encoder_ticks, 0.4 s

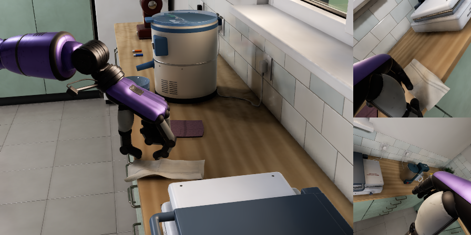R joints 86 4 -66 105 50 -115 83, 656 94 1326, 0 0 -100, 100 0 0, 168, tips 26 -19 216, 37 182 218, 7 183 219, -22 184 213, -49 181 180. L joints -51 31 50 120 51 -53 4, 320 840 897, 4 2 -100, -93 -36 -4, 15, tips 29 -53 195, 30 -112 197, 11 -76 129, -17 -70 115, -38 -69 103. Torso joints 634. Camera 1119 -78 1556, -55 73 -40, 81 59 -3
3023,2092,1293,3240,2615,744,2987,168,26,-19,216,37,182,218,7,183,219,-22,184,213,-49,181,180,1470,2397,2613,3415,2627,1449,2093,15,29,-53,195,30,-112,197,11,-76,129,-17,-70,115,-38,-69,103,634

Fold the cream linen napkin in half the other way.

3024,2092,1292,3239,2615,744,2987,168,26,-18,216,37,182,218,7,183,219,-22,184,213,-49,181,180,1479,2386,2594,3400,2615,1472,2084,16,29,-53,195,29,-112,198,10,-76,129,-17,-70,116,-37,-69,104,634
